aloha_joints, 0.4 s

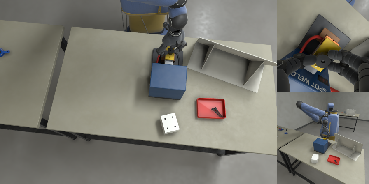R joints 131 15 -105 121 -66 31 83, 551 72 159, 0 0 -100, -41 91 0, 23, tips 0 -25 159, 15 20 160, -15 21 161. Torso joints 495. Base. Camera 1124 -106 1192, -32 0 -95, 3 100 -1
[2.280, 0.266, -1.829, 2.109, -1.157, 0.546, 1.448, 0.15, 0.000, -0.025, 0.159, 0.015, 0.020, 0.160, -0.015, 0.021, 0.161, 0.495, 0.000, 0.000, 0.000]

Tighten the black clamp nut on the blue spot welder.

[2.266, 0.268, -1.809, 2.105, -1.183, 0.543, 1.823, 0.05, 0.000, -0.012, 0.153, 0.015, 0.010, 0.155, -0.015, 0.010, 0.154, 0.494, 0.000, 0.000, 0.000]
